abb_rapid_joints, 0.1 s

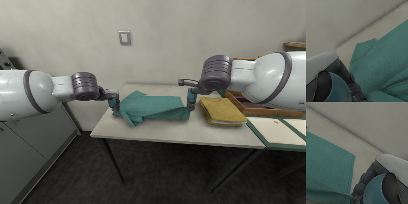R joints 135 54 -94 125 60 -84 82, 702 -170 111, 0 0 -100, 99 -16 0, 0, tips 20 54 154, 29 69 156, 6 59 154. L joints 133 65 -100 124 52 -67 69, 724 247 62, 8 0 -100, -100 -1 -8, 0, tips 20 -49 154, 29 -65 155, 6 -62 154. Torso joints 278. Base. Head 3 35. Camera 267 4 444, 82 4 -58, 5 -100 0
T_ROB_R: MoveAbsJ [135.4,54.1,-93.9,125.1,59.8,-83.9,81.9], vmax, fine, tool0;
T_ROB_R: g_MoveTo 0.0;
T_ROB_R: Set_thumb [20.4,54.1,153.7];
T_ROB_R: Set_index [28.5,69.1,156.0];
T_ROB_R: Set_middle [6.2,59.0,153.5];
T_ROB_L: MoveAbsJ [133.2,64.6,-99.6,124.3,52.2,-66.9,69.4], vmax, fine, tool0;
T_ROB_L: g_MoveTo 0.0;
T_ROB_L: Set_thumb [19.8,-48.6,154.3];
T_ROB_L: Set_index [29.2,-64.7,155.3];
T_ROB_L: Set_middle [5.8,-62.4,154.5];
Set_torso [278.2];
Set_base [0.0,0.0,0.0];
Set_head [3.0,35.1];

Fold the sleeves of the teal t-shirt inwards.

T_ROB_R: MoveAbsJ [134.8,54.4,-94.8,126.0,59.0,-83.7,82.8], vmax, fine, tool0;
T_ROB_R: g_MoveTo 0.3;
T_ROB_R: Set_thumb [25.4,87.8,138.5];
T_ROB_R: Set_index [28.4,43.5,145.0];
T_ROB_R: Set_middle [6.9,51.7,149.0];
T_ROB_L: MoveAbsJ [131.6,65.0,-100.0,125.2,48.5,-66.0,71.3], vmax, fine, tool0;
T_ROB_L: Set_thumb [25.4,-84.8,138.5];
T_ROB_L: Set_index [28.8,-41.2,144.7];
T_ROB_L: Set_middle [6.7,-52.2,148.8];
Set_torso [279.0];
